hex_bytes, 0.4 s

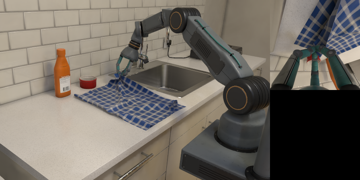R -49 424 1325, -36 92 -12, -46 -29 -84, 0, tips 0 -6 147, 8 2 148, -8 4 148. Camera 1412, 2 36 93, 100 -5 0

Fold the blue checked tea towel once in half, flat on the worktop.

7DC7708335AC6A4A7CEEB800800800800800800800800800
